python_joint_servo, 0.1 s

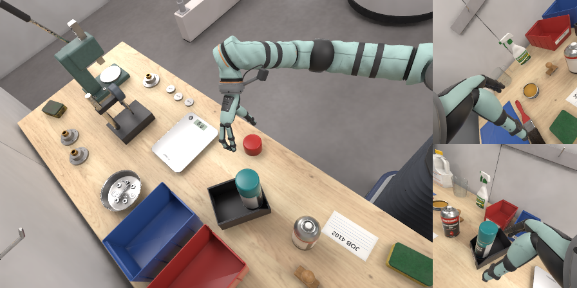R joints 36 80 9 67 133 -108 29, 482 -535 232, -3 41 -91, 100 9 1, 81, tips 13 -8 104, 18 87 105, 4 87 105. L joints 123 41 -77 100 117 -106 120, 467 -22 293, 0 0 -100, -100 0 0, 81, tips 13 10 103, 18 -89 104, 3 -90 105. Torso joints 256. Camera 716 -235 835, -24 -47 -85, -68 70 -20
right.servo_j([0.625, 1.397, 0.163, 1.163, 2.327, -1.891, 0.511])
right.gripper.move(0.081)
right.move_thumb(0.013, -0.008, 0.104)
right.move_index(0.018, 0.087, 0.105)
right.move_middle(0.004, 0.087, 0.105)
left.servo_j([2.142, 0.718, -1.344, 1.744, 2.050, -1.855, 2.092])
left.gripper.move(0.081)
left.move_thumb(0.013, 0.010, 0.103)
left.move_index(0.018, -0.089, 0.104)
left.move_middle(0.003, -0.090, 0.105)
torso.move(0.256)

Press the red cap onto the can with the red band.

right.servo_j([0.439, 1.392, 0.294, 1.178, 2.346, -1.906, 0.371])
left.servo_j([2.140, 0.718, -1.345, 1.742, 2.048, -1.854, 2.090])
